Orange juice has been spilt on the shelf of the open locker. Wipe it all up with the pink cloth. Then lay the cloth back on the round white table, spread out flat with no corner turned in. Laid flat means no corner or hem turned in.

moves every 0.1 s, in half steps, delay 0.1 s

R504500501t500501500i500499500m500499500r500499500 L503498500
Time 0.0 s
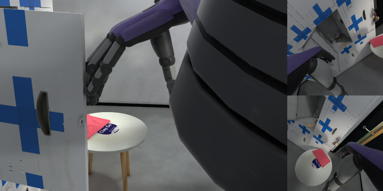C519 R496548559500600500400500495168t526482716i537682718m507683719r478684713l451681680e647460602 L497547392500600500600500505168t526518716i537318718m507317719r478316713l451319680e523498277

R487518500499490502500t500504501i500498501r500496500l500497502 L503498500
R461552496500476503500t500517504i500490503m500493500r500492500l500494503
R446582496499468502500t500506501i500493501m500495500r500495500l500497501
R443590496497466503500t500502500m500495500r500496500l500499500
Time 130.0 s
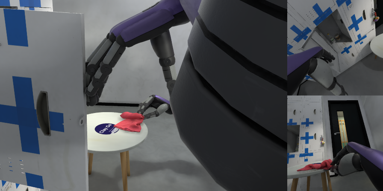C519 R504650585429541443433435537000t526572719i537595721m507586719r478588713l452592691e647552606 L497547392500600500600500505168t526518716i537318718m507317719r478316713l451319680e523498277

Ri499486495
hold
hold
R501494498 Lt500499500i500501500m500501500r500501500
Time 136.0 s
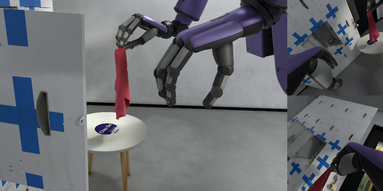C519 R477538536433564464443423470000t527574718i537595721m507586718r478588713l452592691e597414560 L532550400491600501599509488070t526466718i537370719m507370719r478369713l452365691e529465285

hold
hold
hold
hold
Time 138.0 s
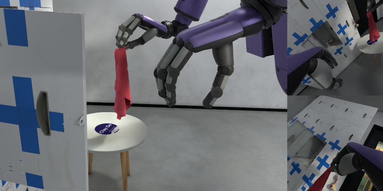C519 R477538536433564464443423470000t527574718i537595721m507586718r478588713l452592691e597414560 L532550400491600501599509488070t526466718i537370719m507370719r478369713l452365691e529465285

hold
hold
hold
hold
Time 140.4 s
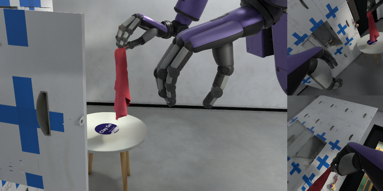C519 R477538536433564464443423470000t527574718i537595721m507586718r478588713l452592691e597414560 L532550400491600501599509488070t526466718i537370719m507370719r478369713l452365691e529465285

hold
hold
hold
hold
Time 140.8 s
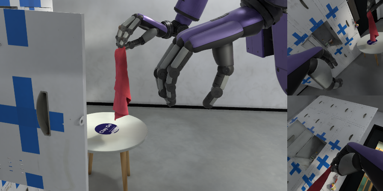C519 R477538536433564464443423470000t527574718i537595721m507586718r478588713l452592691e597414560 L532550400491600501599509488070t526466718i537370719m507370719r478369713l452365691e529465285

hold
hold
hold
hold
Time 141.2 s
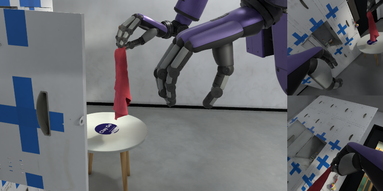C519 R477538536433564464443423470000t527574718i537595721m507586718r478588713l452592691e597414560 L532550400491600501599509488070t526466718i537370719m507370719r478369713l452365691e529465285

hold
hold
hold
hold
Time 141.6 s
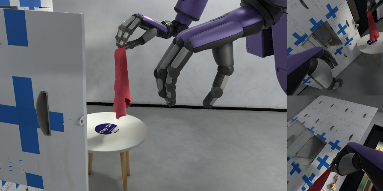C519 R477538536433564464443423470000t527574718i537595721m507586718r478588713l452592691e597414560 L532550400491600501599509488070t526466718i537370719m507370719r478369713l452365691e529465285

hold
hold
hold
hold
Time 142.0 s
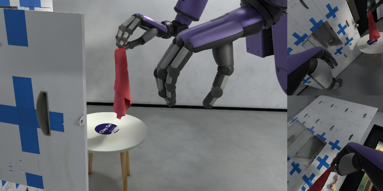C519 R477538536433564464443423470000t527574718i537595721m507586718r478588713l452592691e597414560 L532550400491600501599509488070t526466718i537370719m507370719r478369713l452365691e529465285

hold
hold
hold
hold
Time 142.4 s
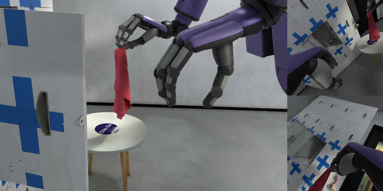C519 R477538536433564464443423470000t527574718i537595721m507586718r478588713l452592691e597414560 L532550400491600501599509488070t526466718i537370719m507370719r478369713l452365691e529465285

hold
hold
hold
hold
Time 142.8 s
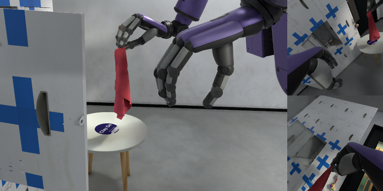C519 R477538536433564464443423470000t527574718i537595721m507586718r478588713l452592691e597414560 L532550400491600501599509488070t526466718i537370719m507370719r478369713l452365691e529465285

hold
hold
hold
hold
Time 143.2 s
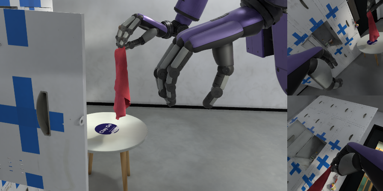C519 R477538536433564464443423470000t527574718i537595721m507586718r478588713l452592691e597414560 L532550400491600501599509488070t526466718i537370719m507370719r478369713l452365691e529465285

hold
hold
hold
hold
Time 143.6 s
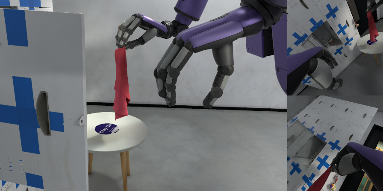C519 R477538536433564464443423470000t527574718i537595721m507586718r478588713l452592691e597414560 L532550400491600501599509488070t526466718i537370719m507370719r478369713l452365691e529465285

hold
hold
hold
hold
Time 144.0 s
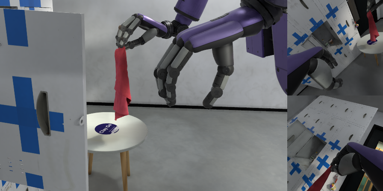C519 R477538536433564464443423470000t527574718i537595721m507586718r478588713l452592691e597414560 L532550400491600501599509488070t526466718i537370719m507370719r478369713l452365691e529465285

hold
hold
hold
hold
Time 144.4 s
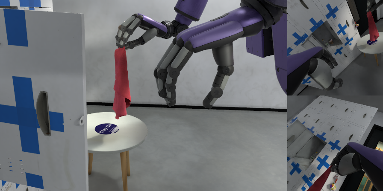C519 R477538536433564464443423470000t527574718i537595721m507586718r478588713l452592691e597414560 L532550400491600501599509488070t526466718i537370719m507370719r478369713l452365691e529465285

hold
hold
hold
hold
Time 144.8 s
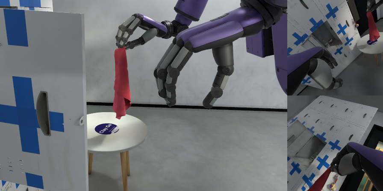C519 R477538536433564464443423470000t527574718i537595721m507586718r478588713l452592691e597414560 L532550400491600501599509488070t526466718i537370719m507370719r478369713l452365691e529465285

hold
hold
hold
hold
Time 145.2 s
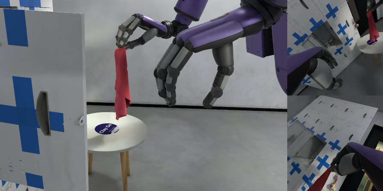C519 R477538536433564464443423470000t527574718i537595721m507586718r478588713l452592691e597414560 L532550400491600501599509488070t526466718i537370719m507370719r478369713l452365691e529465285

hold
hold
hold
hold
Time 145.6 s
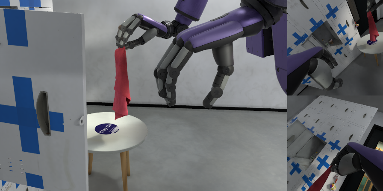C519 R477538536433564464443423470000t527574718i537595721m507586718r478588713l452592691e597414560 L532550400491600501599509488070t526466718i537370719m507370719r478369713l452365691e529465285

hold
hold
hold
hold
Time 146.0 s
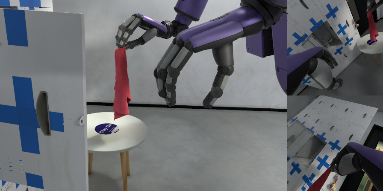C519 R477538536433564464443423470000t527574718i537595721m507586718r478588713l452592691e597414560 L532550400491600501599509488070t526466718i537370719m507370719r478369713l452365691e529465285

hold
hold
hold
hold
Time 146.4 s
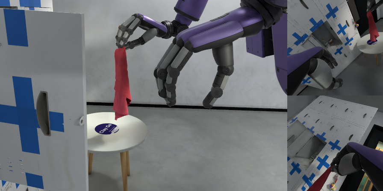C519 R477538536433564464443423470000t527574718i537595721m507586718r478588713l452592691e597414560 L532550400491600501599509488070t526466718i537370719m507370719r478369713l452365691e529465285

hold
hold
hold
hold
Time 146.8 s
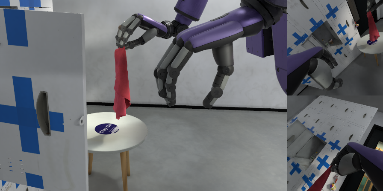C519 R477538536433564464443423470000t527574718i537595721m507586718r478588713l452592691e597414560 L532550400491600501599509488070t526466718i537370719m507370719r478369713l452365691e529465285

hold
hold
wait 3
Re492516519
Re511522536
